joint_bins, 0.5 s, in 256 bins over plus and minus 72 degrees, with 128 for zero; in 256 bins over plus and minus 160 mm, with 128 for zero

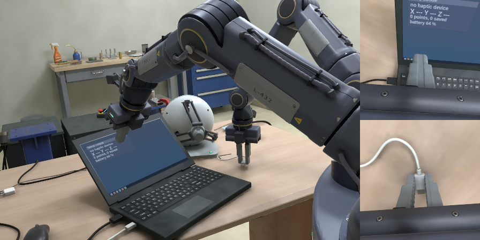R joints 39 39 3 97 -32 35 86, 403 -458 775, 0 0 -100, -99 13 0, 15. L joints -28 65 5 54 -36 39 22, 681 -131 961, 52 -24 -82, -42 -91 0, 0. Torso joints 504. Camera 184 670 1262, 35 -89 -27, -94 -34 -8

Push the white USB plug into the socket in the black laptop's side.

107 131 119 135 129 122 172 2 128 128 128 128 128 128 128 0 128
